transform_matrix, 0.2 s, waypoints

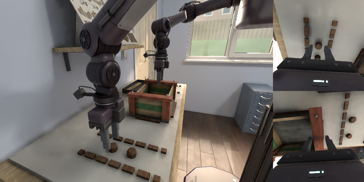R 453 11 123, 0 0 -100, 9 -100 0, 48. L 468 458 51, 0 0 -100, 9 -100 0, 40. Camera 251 702 323, 43 -83 -34, -89 -45 -3
right matrix: 0.996 0.089 -0.001 0.453 0.089 -0.996 0.002 0.011 -0.001 -0.002 -1.000 0.123; gripper: 0.048
left matrix: 0.996 0.088 -0.002 0.468 0.088 -0.996 0.005 0.458 -0.002 -0.005 -1.000 0.051; gripper: 0.040

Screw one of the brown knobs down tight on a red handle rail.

right matrix: 0.996 0.088 0.000 0.453 0.088 -0.996 0.003 0.011 0.001 -0.003 -1.000 0.129
left matrix: 0.996 0.088 -0.002 0.468 0.088 -0.996 0.006 0.458 -0.001 -0.006 -1.000 0.051
